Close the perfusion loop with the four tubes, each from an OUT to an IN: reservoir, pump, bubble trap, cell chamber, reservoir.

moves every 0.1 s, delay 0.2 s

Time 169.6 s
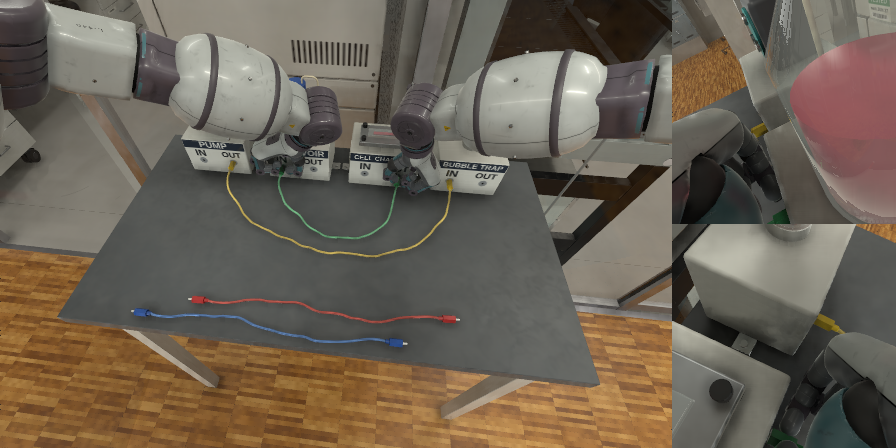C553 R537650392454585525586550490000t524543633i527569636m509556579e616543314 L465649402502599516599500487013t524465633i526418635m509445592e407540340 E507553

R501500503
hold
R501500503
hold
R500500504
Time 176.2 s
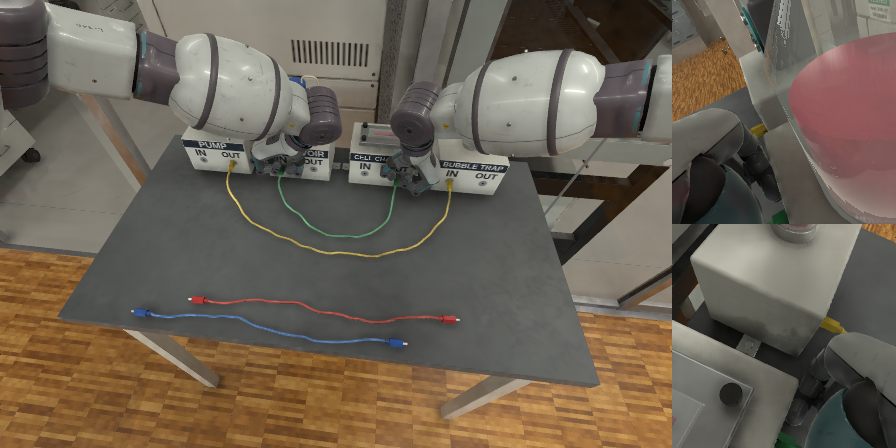C553 R537650393454585525586550490013t524535633i526582635m509555593e616543314 L465649402502599516599500487013t524465633i526418635m509445592e407540340 E507553

R501498499 L500498499
R503495496 L499494497
R505490492500501500500 L499489494500499500500
R507486487500502500500 L498484489
R509483481499503500500 L496481483500497500500
R511481475498505499500 L493480478500494500500
R510482468497509498500 L490483473500490500500
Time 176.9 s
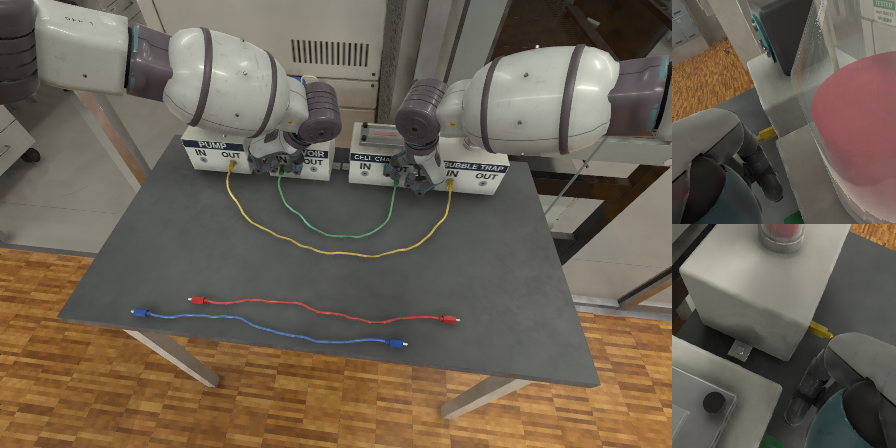C553 R539646390454585525586550489013t524535633i526582635m509555593e619541312 L465645399502599516599500488013t524465633i526418635m509445592e405537339 E507553

R509485463496512497500e510485492 L488486469500487501500
R507489463495515496500 L487491467500484501500
R505493466494516495500 L488495468499482501500
R504497468493517495500 L488499469499482500500
R503499469494517495500 L488501470499482500500e491503496
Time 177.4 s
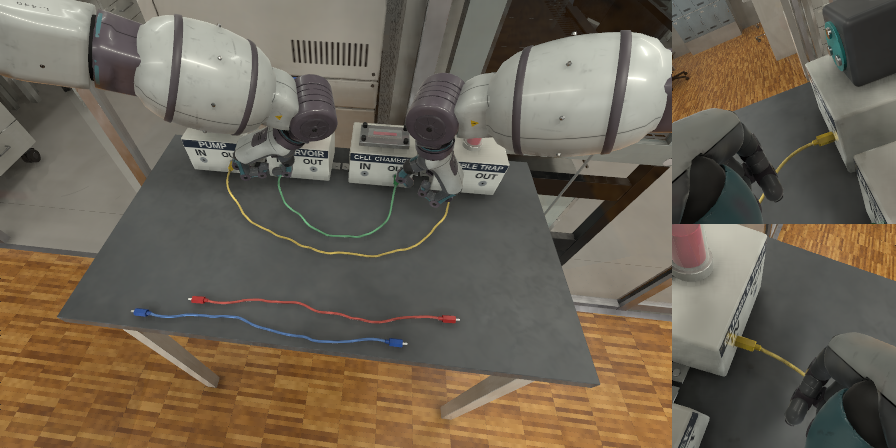C553 R544638376460587529585547475013t524535633i526582635m509555593e625534307 L460637387499599517600501502013t524465633i526418635m509445592e397534336 E507553

R503500470494517496500 L488501471500481501500
R503500470494517496500 L489500471500481501500
R503500471494517496500 L488501471499481501500
R502501471494517495500e496500503 L488502472499481501500
R501501472493518495500 L489502472499481500500
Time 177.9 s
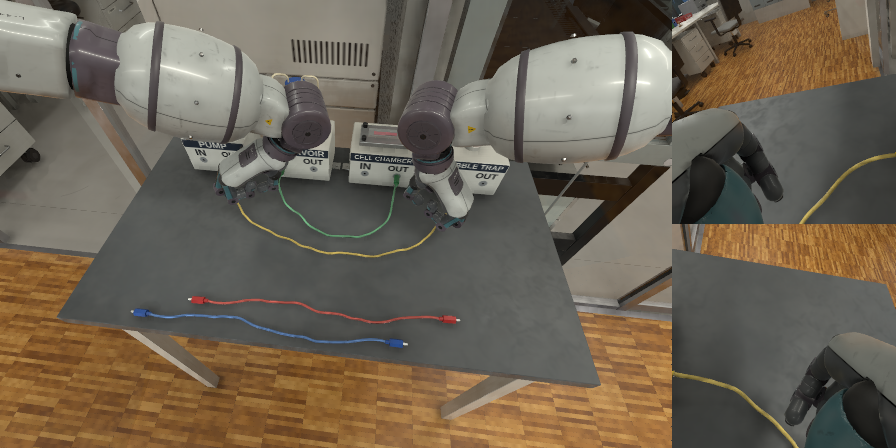C553 R547637359477593530575536445013t524535633i526582635m509555593e626534306 L453636370493598517593501537013t524465633i526418635m509445593e392535333 E507553

R502502473493518495500 L489502472500482500500
R502503473494517496500 L489503472500482501500
R502503473494517496500 L489503473499481501500
R502503473494517496500 L489503473499481500500
R502504474494517495500e499504500 L489503472500481500500e482504488
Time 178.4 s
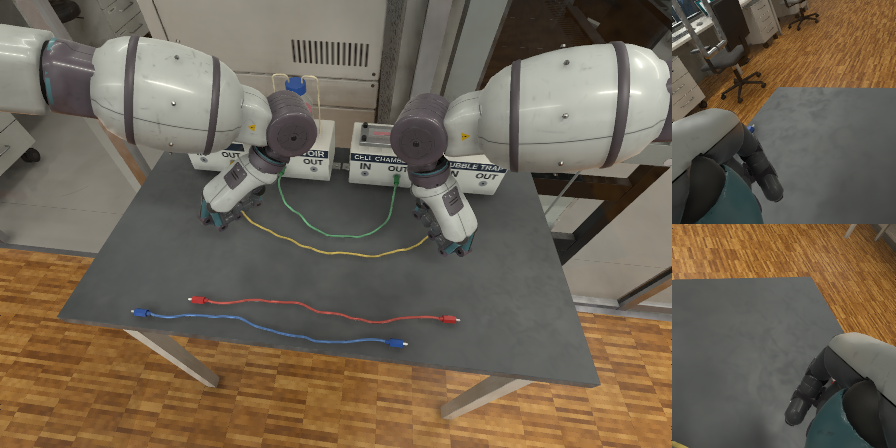C553 R549637344493596526557525421013t524535633i526582635m509555593e625535307 L447637356487598514577501564013t524465633i526418635m509445593e385539329 E507553

R501505473494517495500 L488505471500482500500
R502505473494517496500 L488505472500482500500
R503507473494518496500 L488508471499481500500
R503507474495518496500 L489508472499481500500
R502510473494517496500 L488511471500481500500e479506483
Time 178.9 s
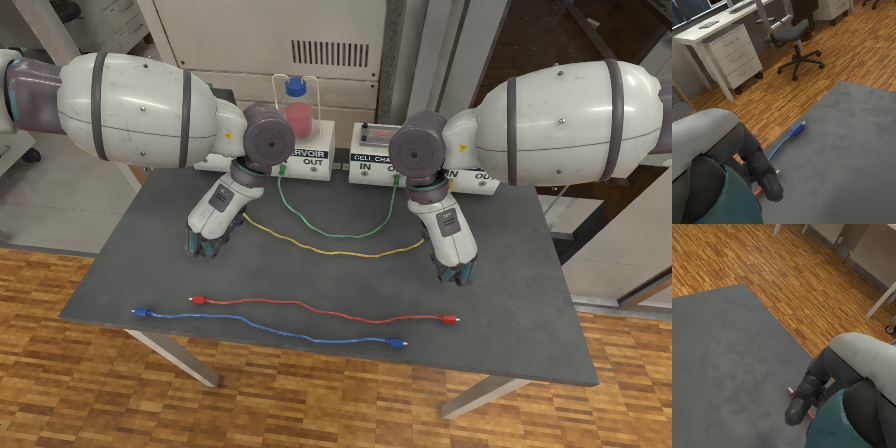C553 R550640330507598517532513406013t524535633i526582635m509555593e626538307 L441639342483598510553500585013t524465633i526418635m509445593e375542323 E507553

R503514472494516496500e506510496 L487514471500482500500
R504517473495515496500 L487516471500483500500
R503518476496514497500 L489518474500485500500
R503519480496511498500 L491519479499489500500
R502517486497508499500 L494517485499493500500
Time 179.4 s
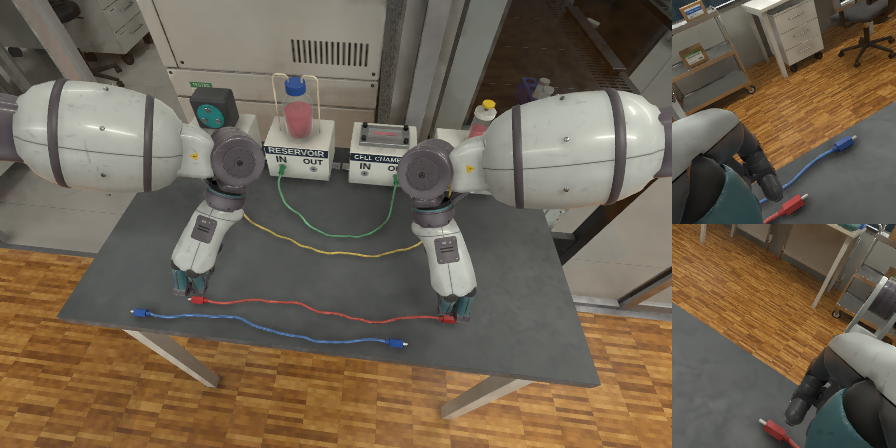C553 R552645316518598505504504400013t524535633i526582635m509555593e629543304 L435645327480598505523500597013t524465633i526418635m509445593e364546314 E507553

R501513492 L497512492500496500500
R500509496499502500500 L498508495500498500500
R500504498 L499504498
hold
hold
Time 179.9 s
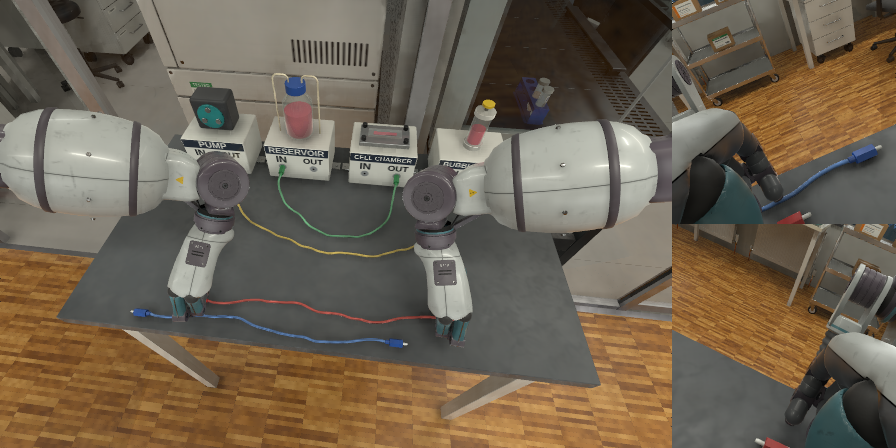C553 R553653309520598498491500400013t524535633i526582635m509555593e630549302 L432652319479598502511500599013t524465633i526418635m509445593e360550310 E507553

hold
Lt500498500i500502500
R500502500 L500503499500499499500t500499500i500501500
R500503500 L500505499t501496499i501504499m500500498
R500505500501499499500 L500506499t500498500i500502500m500500501
R500505500 L500505500t500498499i500503499m500501500
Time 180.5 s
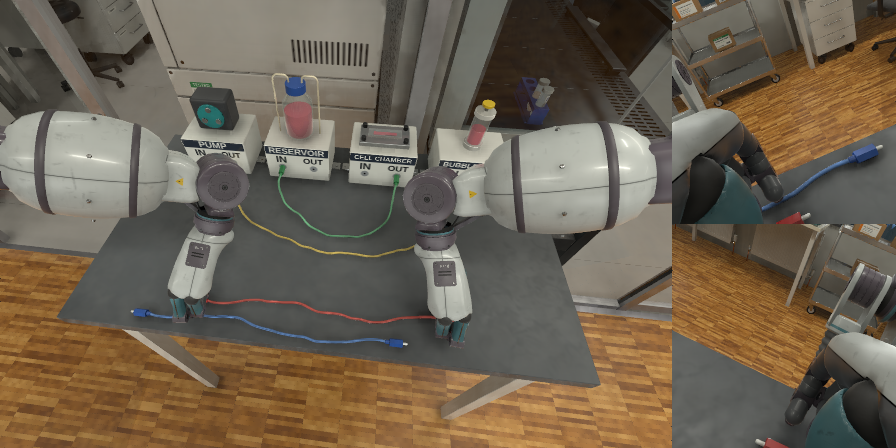C553 R553653309520598498491500400013t524535633i526582635m509555593e630549302 L432653319479598502510500599011t524464633i526419635m509445593e360550309 E507553

R500506500500500500500 L500505500t500502501i500500501m500500501
R500505500 L500505500t500502500i500501500
R500504500 L501505500t500498499i500504499m500500498
R500504499 L500505500t500499500i500499500m500500501
R500504500 L500504500i500499500m500500501
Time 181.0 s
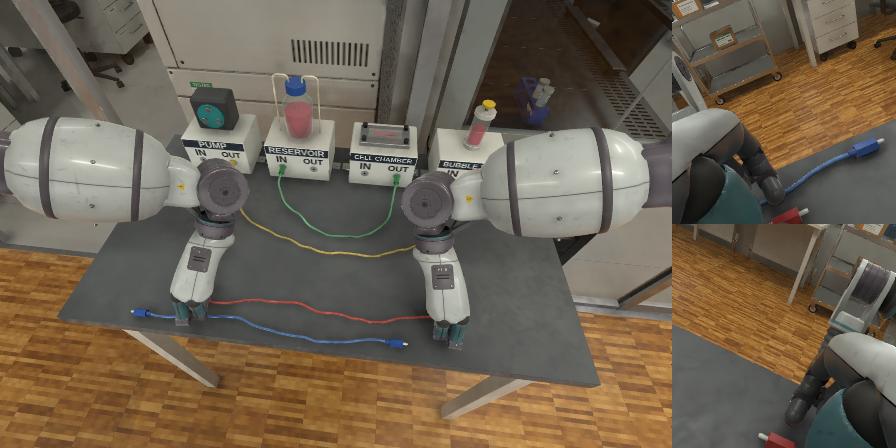C553 R553656309521598498491500400013t524535633i526582635m509555593e630550303 L432656319480598502510500600009t524463633i526422635m509446593e360551309 E507553

R500503500 L500503500
R500502500 L500502500
R500502500
L500502500
R500501500
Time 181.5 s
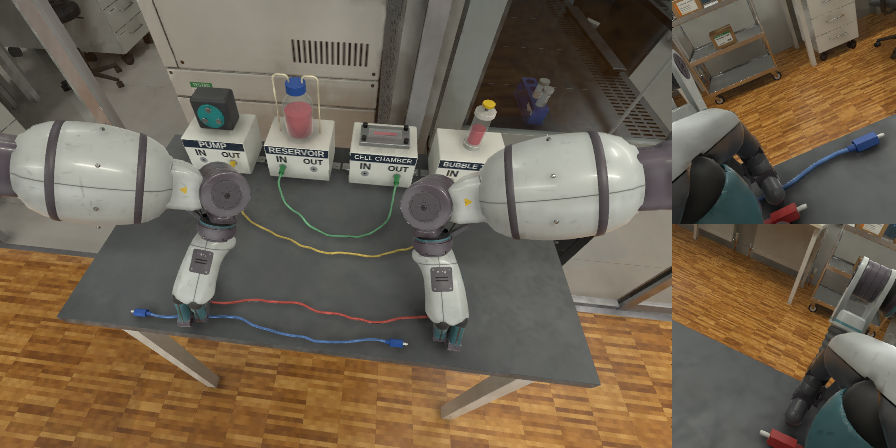C553 R553657309521598498491500400013t524535633i526582635m509555593e629551303 L432657319480598502510500600008t524462633i526422635m509446593e361552310 E507553

R500501500 L500502500
R500502500
L500501500
R500501500 L500501500e501497502
R500501500 L500502500
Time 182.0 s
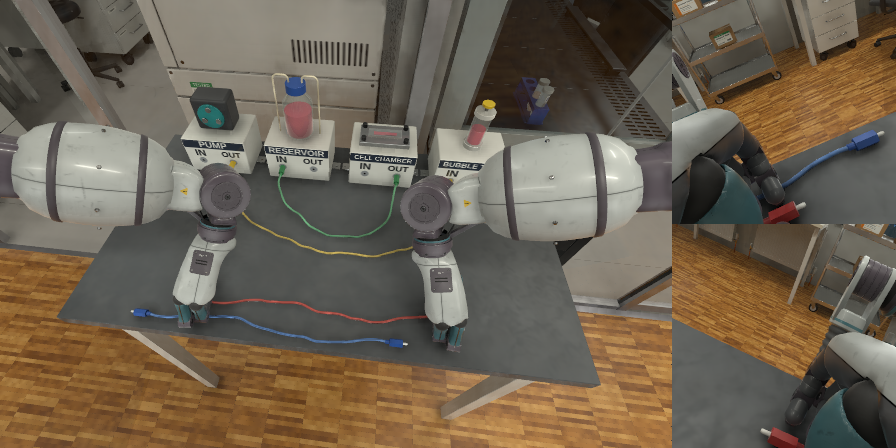C553 R553658309521598498491500400013t524535633i526582635m509555593e629552303 L432658319480598502510500600008t524462633i526422635m509446593e361553310 E507553

Li500499501
L500500500
Li499499501
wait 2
Rt501500500
hold
Li500498501
hold
Li500499501
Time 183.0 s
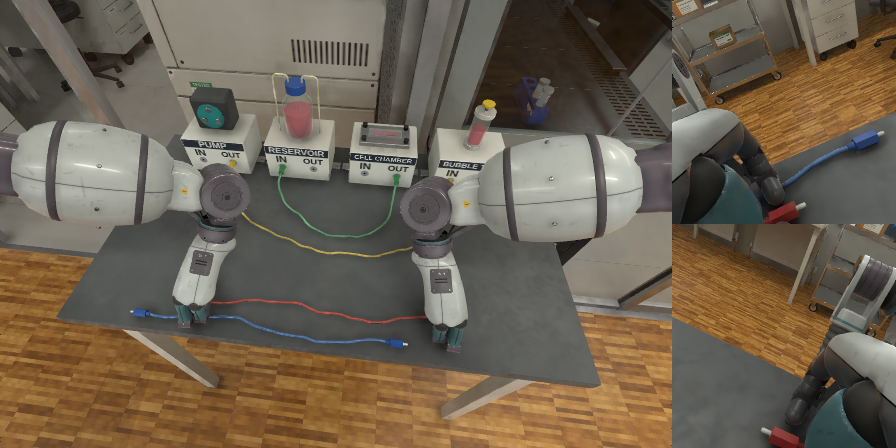C553 R553658308521598498491500400013t525535633i526582635m509555593e629552303 L432658319480598502510500600008t524462633i526422635m509446593e361552310 E507553

Rt500504500i501496500 Lt500496500i500504500
Ri501495500 L500501500i500505500
Rt499504500 Lt500496500i501505500
Ri500495500 Lt500497500i501505500
Ri500495500 Li501505500
Rt500501500i500495500 Lt500501500i500501500
Rt500503500i500495500 Lt500499499i500503499m500500499
